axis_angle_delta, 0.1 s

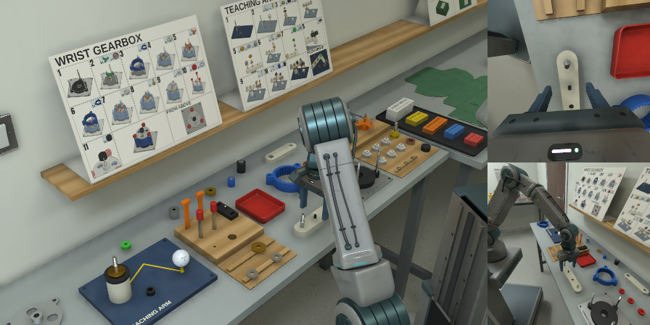R -23 -504 58, 0 0 -100, 50 -86 0, 68. Base. Camera 473 632 989, -21 -82 -54, -97 25 0

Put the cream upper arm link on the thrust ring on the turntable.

position: -0.1 -0.2 -2.2
base: 0.0 0.0 0.0
